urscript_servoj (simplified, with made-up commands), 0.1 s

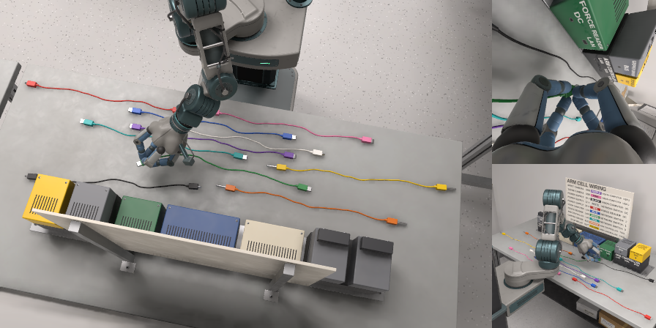R joints 41 -70 23 137 46 8 113, 549 -183 83, 43 -58 -70, -25 -82 52, 9, tips 0 -19 156, 9 0 151, 0 9 151, -20 0 156. Torso joints 581. Base. Camera 927 152 1248, -33 -5 -94, -17 98 1
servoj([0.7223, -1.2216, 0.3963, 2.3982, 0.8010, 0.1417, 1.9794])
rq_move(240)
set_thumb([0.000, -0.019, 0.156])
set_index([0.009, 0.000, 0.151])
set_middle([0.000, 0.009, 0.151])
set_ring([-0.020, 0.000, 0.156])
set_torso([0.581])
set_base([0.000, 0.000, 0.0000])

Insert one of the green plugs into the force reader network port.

servoj([0.9459, -1.2780, 0.3801, 2.3840, 0.6980, -0.0431, 1.7364])
rq_move(255)
set_thumb([0.000, 0.004, 0.143])
set_index([-0.013, 0.000, 0.135])
set_middle([0.000, -0.013, 0.135])
set_ring([0.016, 0.000, 0.131])
set_base([0.000, 0.000, 0.0002])
